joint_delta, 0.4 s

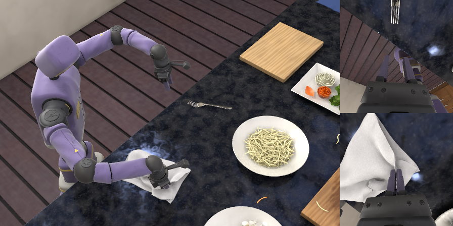R joints 91 62 -98 79 -84 68 -10, 420 -302 38, 16 15 -98, 42 -90 -7, 2. L joints 99 37 -89 83 88 -85 31, 448 134 123, 17 -5 -98, -26 -96 0, 30. Torso joints 403. Camera 503 -1168 1440, -3 66 -75, 100 -3 -6

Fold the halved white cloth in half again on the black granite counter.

R500501500501500500500498
